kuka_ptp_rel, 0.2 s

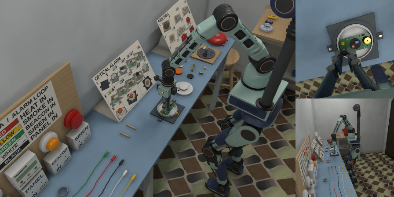R joints -49 38 -4 106 5 36 35, 369 342 871, 0 0 -100, 12 -99 0, 14. Torso joints 380. Base. Camera -217 1255 2046, 43 -55 -71, -79 -61 -1

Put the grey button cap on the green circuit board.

PTP_REL {A1 0.04, A2 0.46, A3 0.06, A4 -0.01, A5 0.04, A6 -0.45, A7 -0.03}
GRIP(8.2)
